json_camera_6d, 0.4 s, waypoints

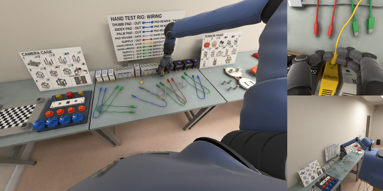R 187 -195 886, 2 62 79, -93 30 -22, 5, tips 0 -15 158, 15 12 160, -15 13 160. Base. Head -12 52. Camera 618, 0 -61 -79
{"arm": {"position": [0.187, -0.195, 0.886], "rotation": [0.371, 0.727, -0.578, -0.928, 0.303, -0.216], "gripper": 0.005, "thumb": [0.000, -0.015, 0.158], "index": [0.015, 0.012, 0.160], "middle": [-0.015, 0.013, 0.160]}, "base": [0.000, 0.000, 0.000], "head": [-0.208, 0.907]}

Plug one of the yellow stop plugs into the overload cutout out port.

{"arm": {"position": [0.186, -0.201, 0.889], "rotation": [0.371, 0.727, -0.578, -0.928, 0.303, -0.216], "gripper": 0.000, "thumb": [0.000, -0.007, 0.154], "index": [0.015, 0.006, 0.156], "middle": [-0.015, 0.005, 0.157]}, "base": [0.000, 0.000, 0.000], "head": [-0.208, 0.907]}
